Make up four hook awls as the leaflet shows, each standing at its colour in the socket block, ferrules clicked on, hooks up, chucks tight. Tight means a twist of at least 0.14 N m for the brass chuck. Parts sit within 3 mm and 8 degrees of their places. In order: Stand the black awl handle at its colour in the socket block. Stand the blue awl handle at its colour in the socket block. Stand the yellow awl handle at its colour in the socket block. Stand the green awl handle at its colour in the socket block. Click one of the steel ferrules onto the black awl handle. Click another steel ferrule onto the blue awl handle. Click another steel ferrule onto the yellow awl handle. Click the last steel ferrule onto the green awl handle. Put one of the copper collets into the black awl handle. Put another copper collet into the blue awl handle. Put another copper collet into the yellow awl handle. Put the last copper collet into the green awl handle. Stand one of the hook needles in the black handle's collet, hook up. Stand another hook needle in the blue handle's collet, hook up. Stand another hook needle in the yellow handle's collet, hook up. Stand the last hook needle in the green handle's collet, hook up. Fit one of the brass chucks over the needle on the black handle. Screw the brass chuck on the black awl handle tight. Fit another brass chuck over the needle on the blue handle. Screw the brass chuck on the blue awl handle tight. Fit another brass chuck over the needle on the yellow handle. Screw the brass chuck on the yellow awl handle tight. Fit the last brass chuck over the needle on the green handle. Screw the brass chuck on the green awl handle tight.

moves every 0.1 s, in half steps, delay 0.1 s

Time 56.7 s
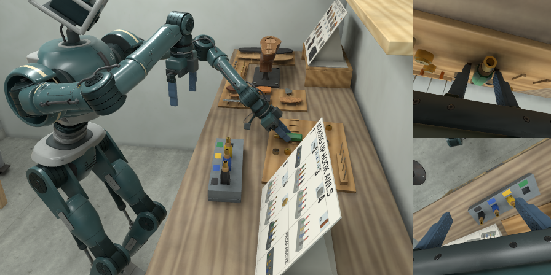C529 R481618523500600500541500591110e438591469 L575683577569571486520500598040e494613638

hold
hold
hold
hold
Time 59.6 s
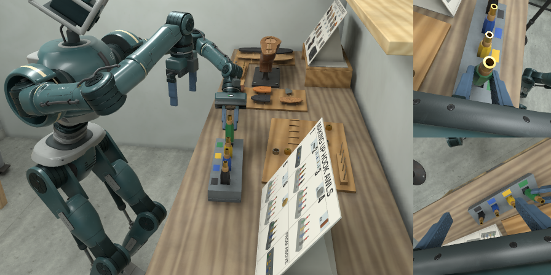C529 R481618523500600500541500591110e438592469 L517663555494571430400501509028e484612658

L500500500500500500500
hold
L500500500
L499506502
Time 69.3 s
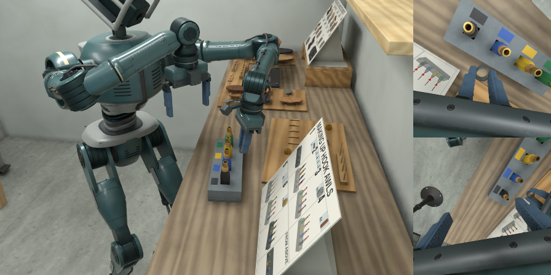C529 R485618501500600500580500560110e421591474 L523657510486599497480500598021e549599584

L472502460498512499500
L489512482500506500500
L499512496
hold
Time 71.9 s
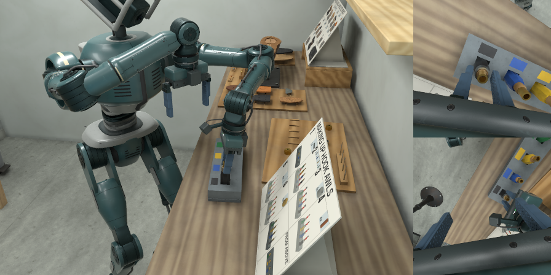C529 R485619501500600500580500560110e421592474 L512667500486599498491500600035e544605571

L500498500
hold
hold
hold
R490500491500502500500e485490494 L500490500
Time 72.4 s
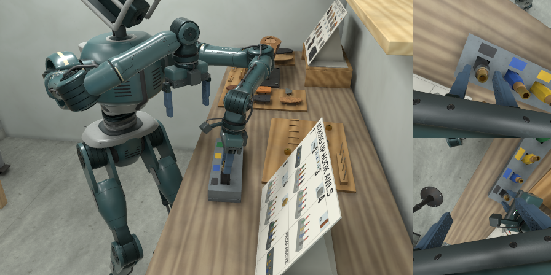C529 R485618501500600500580500560110e421592474 L512666500486599498491501600038e544605571

R478500481499504498500e466476488 L502478501
R459502463497508497500e438470478 L503462503
R444502450497510497500e418466476 L510452509
R434502441495512494500e402462477 L532454526498504499500
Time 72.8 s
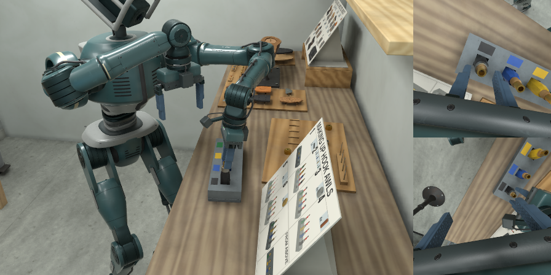C529 R479619496501600498582500557110e414588472 L512661500486599498491501600038e544603572

R431500438495512494500e397468482 L553466547498506499500
R429498437495514496500 L576480566496508499500e529490579
R429496437495514496500 L588494576496508499500e529500594
R428496433495514496500 L599506581496508499500e524508595
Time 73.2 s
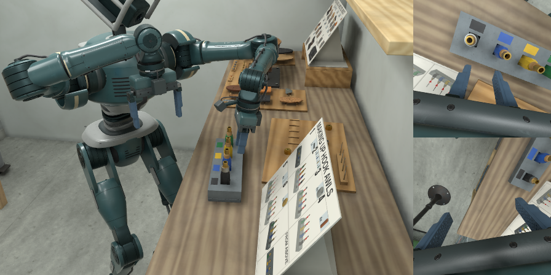C529 R464619484505600494587499549110e394582468 L525655511486599496495503600038e548600583

R430494433495512494500 L604512585499508498500
R431498438495512496500 L608512586501508498500
R437502446497512497500 L606508585501508498500
R452502459497508497500 L607508582499506496500
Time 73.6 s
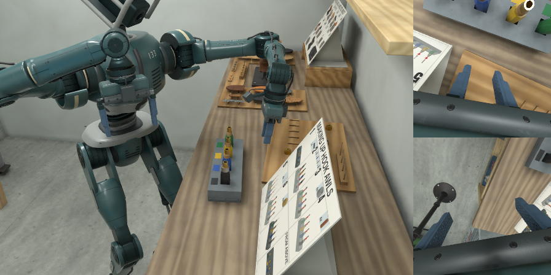C529 R449618471508599490591497541110e376586466 L547656528487599495501505600038e553602603

R468500474498506499500 L604512579499506496500e497504560
R485500487 L603518581502508494500
L605522581502510492500
R500498500498500499500 L606530579503512488500
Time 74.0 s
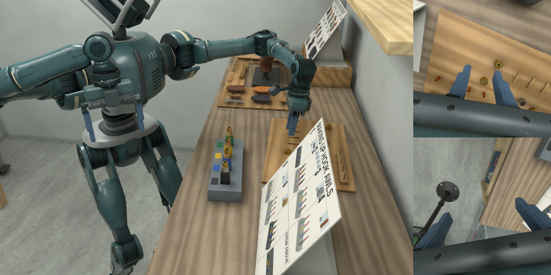C529 R444618466508599489593496538110e368589467 L570659544490599496506505600038e553604617

L606536573504512487500
R500500500 L588546561506510487500
L563552548505508489500
L533544529502506494500
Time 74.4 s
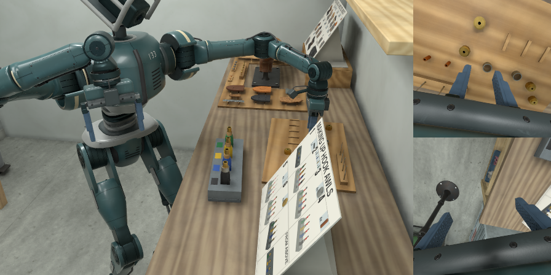C529 R444618466509599488593496538110e368589467 L590668558498600499514501599038e552608622

L513528512e499500502
L503512503501500498500
L500504500501500498500
hold
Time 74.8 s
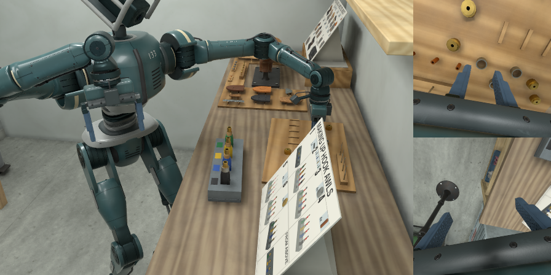C529 R444618466509599488593496538110e368588467 L593673561500600500516500599038e552608623

L500500500
L500502500
L502512499
L502526499
L502542501
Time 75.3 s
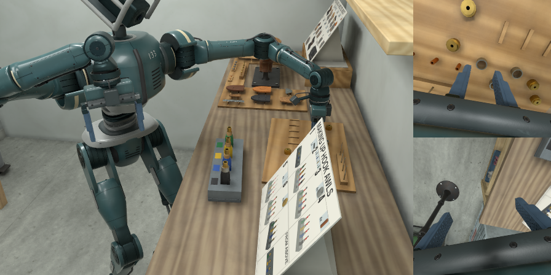C529 R444618466509599488593496538110e368588467 L593674561500600499516501599038e552609623

L504552501
L504544501
L500528500
L500512500
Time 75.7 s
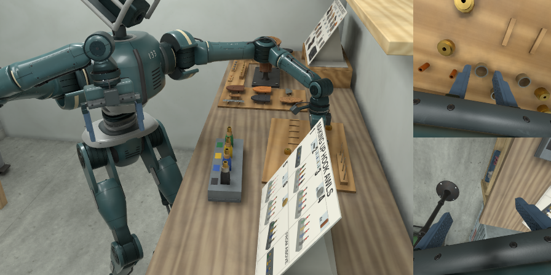C529 R444618466509599488593496538110e368588467 L594683561500600500516500599038e552612621

L500504500
hold
L500500500500500500473
hold
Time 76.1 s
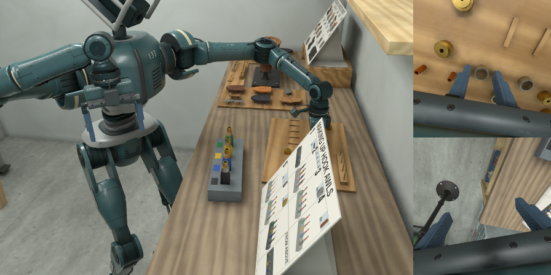C529 R444618466509599488593496538110e368588467 L594685561500600499516501599038e552612621

hold
hold
hold
hold
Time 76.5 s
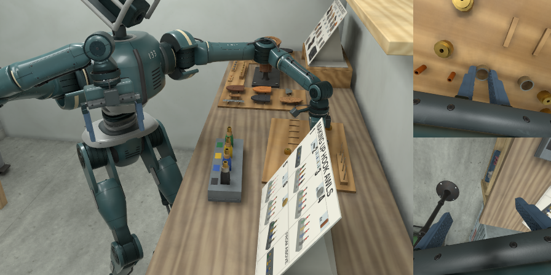C529 R444618466509599488593496538110e368588467 L594685561500600499516501599022e552612621

hold
hold
L500490500
L496478499
L486464492500504500500
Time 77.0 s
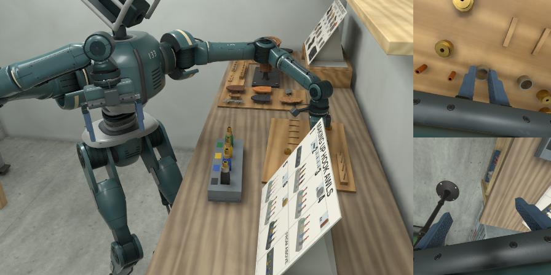C529 R444618466509599488593496538110e368588467 L594684561500600499516501599021e552612621

L470456483500506500500
L442454462500512500500
L420458445500516500500
L403462432500520500500e504484478
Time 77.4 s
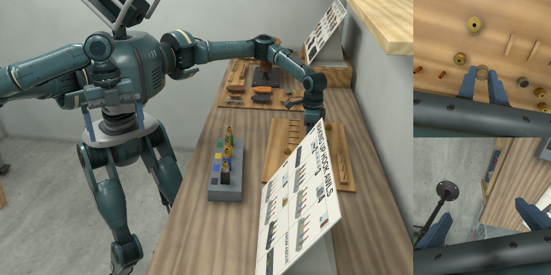C529 R444618466509599488593496538110e368588467 L585675556500600499522501597021e552610623

L394464429501520502500e505482470
L387462431499520502500e505480462
L388462436500520500500e504484457
L390460436500522500500e503480447
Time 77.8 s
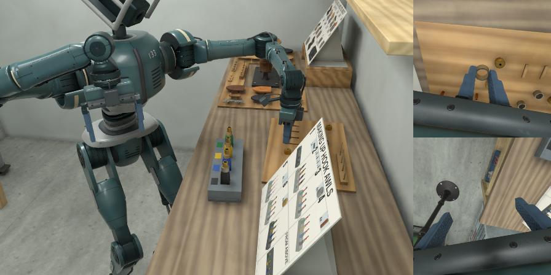C529 R444618466508599488593496538110e368588467 L562667542500600499536501593021e553606617

L392462435501522502500e502476438
L393466433499520502500
L392470429500520500500
L393472431500522500500
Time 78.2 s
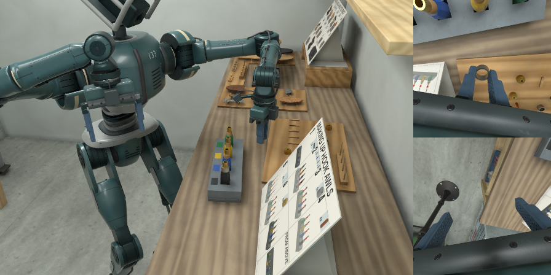C529 R444618466509599488593496538110e368588467 L539659529500600499550500587021e553602604

L399474439499520502500
L416484452499516502500
L437496465499514502500e484488447
L464508481
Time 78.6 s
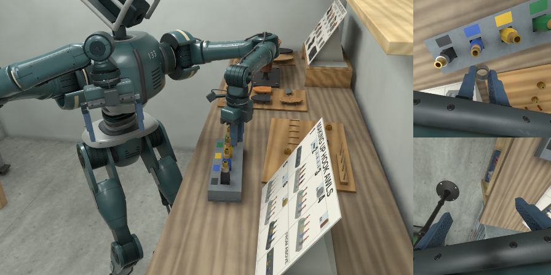C529 R444618466509599488593496538110e368588467 L520655517500600500561500579021e550599587

L485512494500504500500
L498510501500502500500
hold
hold
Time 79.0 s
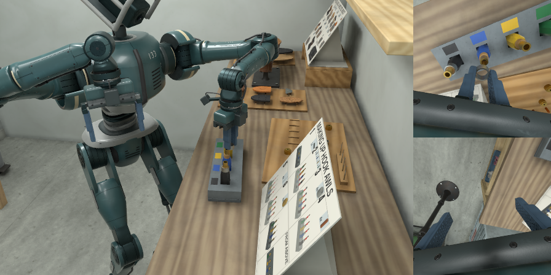C529 R444618466509599488593496538110e368588467 L516657516500600500564500577021e548599583

L500500500
L498500501
L492500506503500505500
L485500510506500508500
L486498511
L490498507503500503500
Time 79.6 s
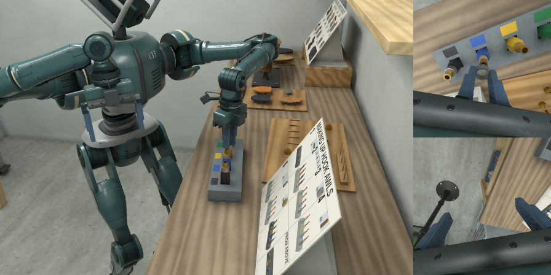C529 R444618466509599488593496538110e368588467 L515657517497600502564501577021e548599584

L495506503
L498516501
L500524500
L500524500
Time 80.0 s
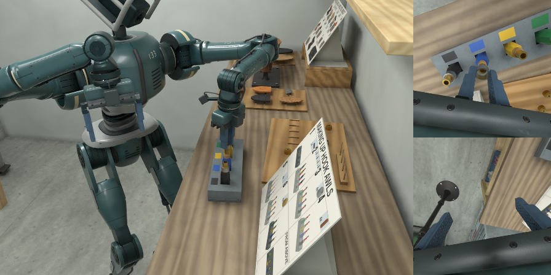C529 R444618466509599488593496538110e368588467 L513658518495600503564500577021e548600583

L500526500
L500524500
L500524500
L501524502
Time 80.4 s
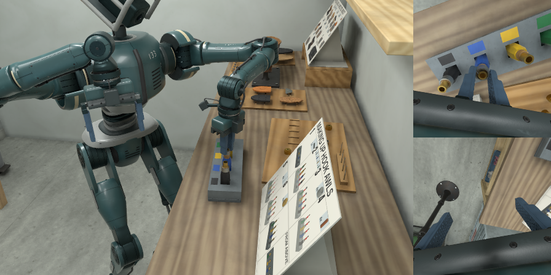C529 R444618466509599488593496538110e368588467 L513663518496600503564500577021e549602583

L502516501
hold
hold
hold
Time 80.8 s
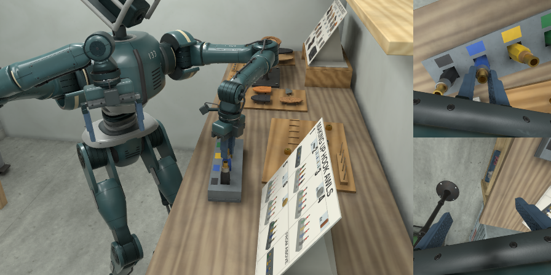C529 R444618466509599488593496538110e368588467 L514666518496600503564500577021e549604583

L500504500
L500506500
L500506500
L499506502500500500500
hold
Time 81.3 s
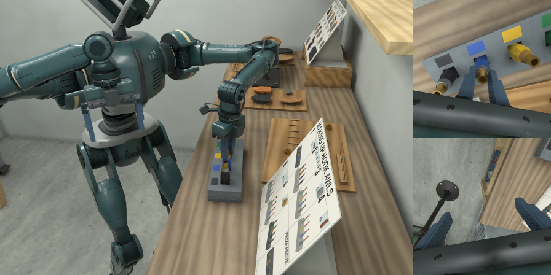C529 R444618466509599488593496538110e368588467 L514666518496600503564500577021e549604583

hold
L500502500500500500517
L500498500
hold
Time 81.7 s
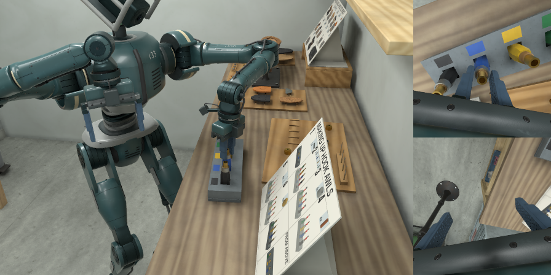C529 R444618466509599488593496538110e368588467 L514667518496600503564500577032e549604583

L500496500
hold
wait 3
L501490498
L501478498
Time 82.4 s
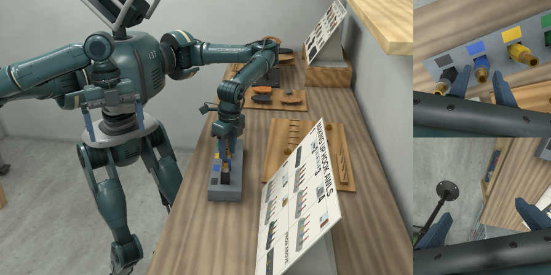C529 R444618466509599488593496538110e368588467 L514666518496600503564500577038e549604583

L504462501
L514452508
L536452525e508476538
L562460545499502502500e514482567
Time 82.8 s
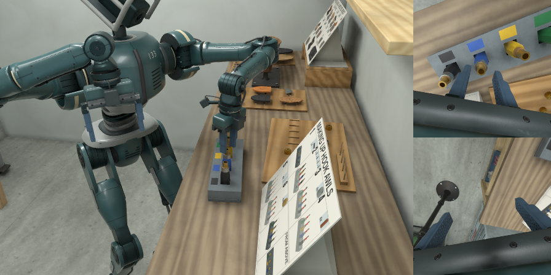C529 R444618466509599488593496538110e368588467 L515659519496600502564501577038e549601585

L588482563499506502500
L605502577500508500500
L611516583499508498500
L612522587499510498500
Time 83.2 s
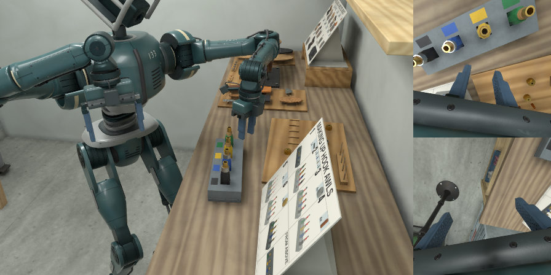C529 R444618466509599488593496538110e368588467 L532654530495600502566502575038e552601602

L611526589499510498500e493516594
L612528587499510498500
L607528584498510499500
L605528583498512499500
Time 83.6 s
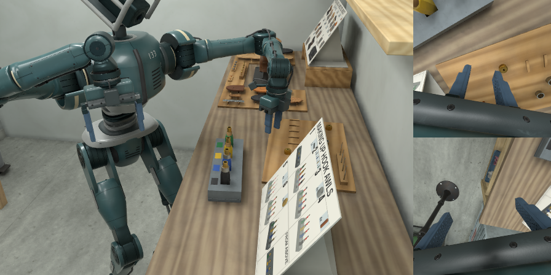C529 R444618466509599488593496538110e368588467 L556659548497600500571502570038e552605622

L601526582499512498500
L600524584499510496500
L603520582499510496500
L603514581501510498500
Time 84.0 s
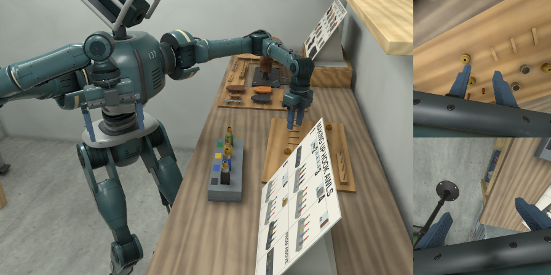C529 R444618466509599488593496538110e368588467 L578665565497600499577503564038e549608634

L584514569501510498500
L561518554501508496500e496500507
L535522531e497498503
L515522513501502498500e498500499
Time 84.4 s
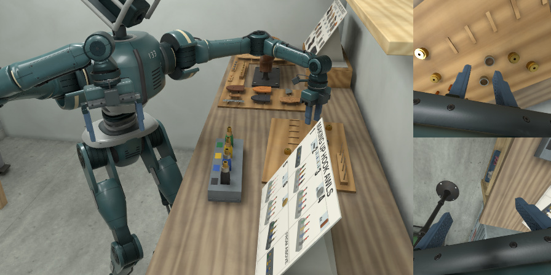C529 R444618466509599488593496538110e368588467 L596668579499600499581502559038e548610637

L504514501e499500498
hold
L501500498
hold
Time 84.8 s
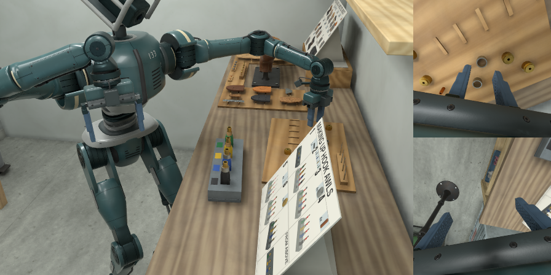C529 R444618466509599488593496538110e368588467 L598671581499600499581501558038e548609637

hold
hold
L498516499
L498534499
L498552499
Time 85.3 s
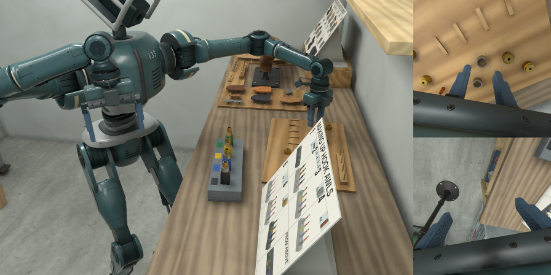C529 R444618466509599488593496538110e368588467 L598673581500600499581501558038e548610637

L500558500
L499550502
L501532502
L502514501
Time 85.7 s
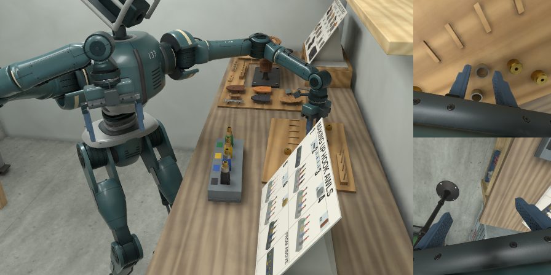C529 R444618466509599488593496538110e368588467 L598684581499600500581501558038e549612635

hold
hold
L500500500500500500473
hold
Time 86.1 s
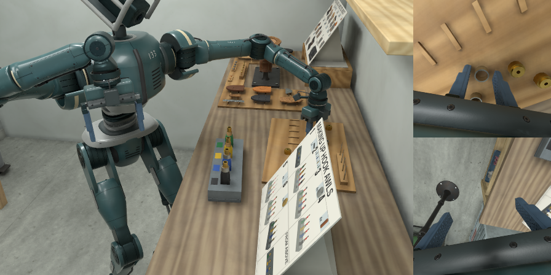C529 R444618466509599488593496538110e368588467 L598685581499600500581501558038e549612635

hold
hold
hold
hold
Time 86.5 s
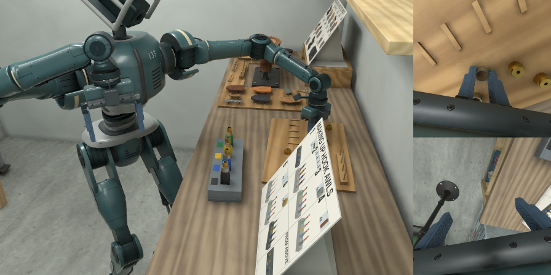C529 R444618466509599488593496538110e368588467 L598685581499600500581501558021e549612635

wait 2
L500490500
L499478498
L486462490
L466454480500498500500
L438454463500494500500
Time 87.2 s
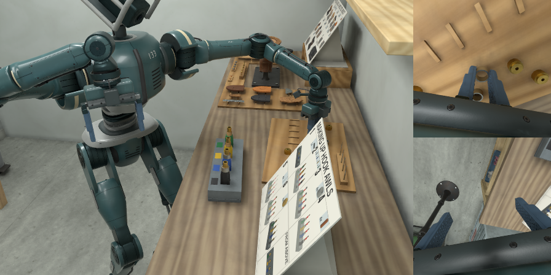C529 R444618466509599488593496538110e368588467 L597681580499600499581501558021e548611636

L416460446500492500500
L398464435500490500500
L389462430500490500500
Re500500500 L385460429499490502500e509484476
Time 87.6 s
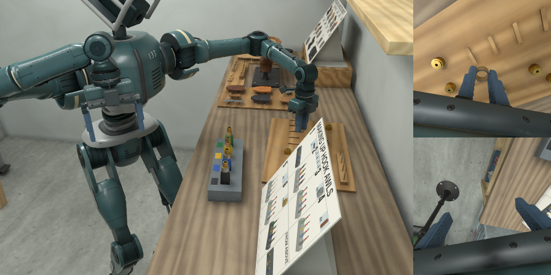C529 R444618466509599488593496538110e368588467 L581672570500600499578500563021e548610638

L389460430501490502500
L389460430501490502500
L389462432499490502500
L388466434499490502500
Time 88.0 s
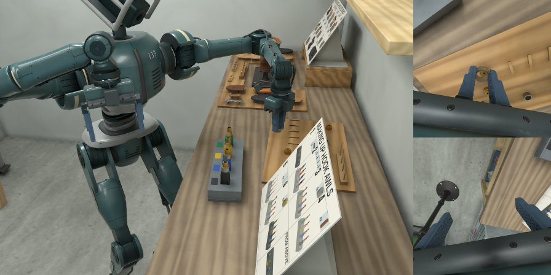C529 R444618466509599488593496538110e368588467 L557664556500600500573500568021e550607631

L386468433499490502500e514474423
L385468431499490502500
L393468431500490500500
L413480443500490500500
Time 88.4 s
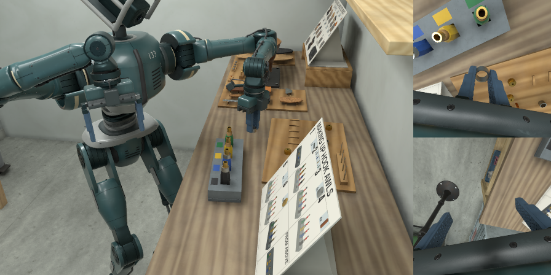C529 R444618466508599488593496538110e368588467 L533657543500600500568500573021e553602615

L435498460499492502500
L463512479
L484516489
L497512497
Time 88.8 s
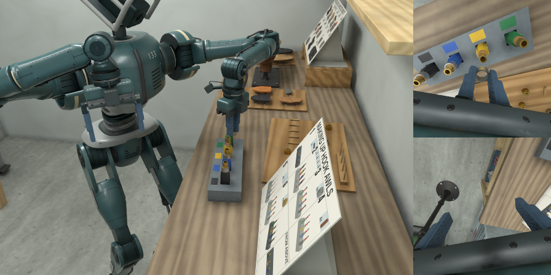C529 R444618466509599488593496538110e368588467 L518655534500600500564500577021e552600601

hold
hold
hold
L491504508
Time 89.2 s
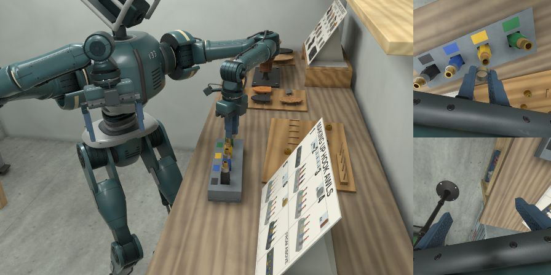C529 R444618466509599488593496538110e368588467 L518657534500600500564501577021e552601600

L485506516
L484506518
L490506514500498500500
L496512507
